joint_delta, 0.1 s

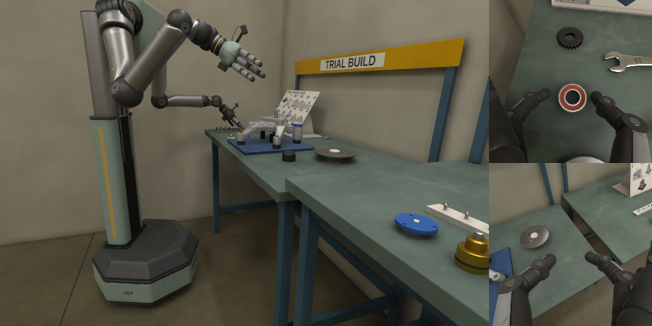R joints 15 31 22 120 -79 -55 172, 612 -399 1117, 84 -4 -53, -6 -100 -1, 40, tips 0 -30 144, 23 103 129, 0 28 146, -23 99 133. L joints -12 5 37 101 -25 -46 106, 482 524 808, 64 27 -72, 37 -93 -1, 56, tips 0 38 145, 23 -103 129, 0 -36 146, -23 -102 129. Torso joints 814. Base. Camera 613 -1343 1088, -5 96 -28, 100 6 1

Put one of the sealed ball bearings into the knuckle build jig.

R500500500500500500500501t500499500i500500500m500500500r500504496 L499499494486515514488498t500498500i500500500m500502500r500500500 B500500500
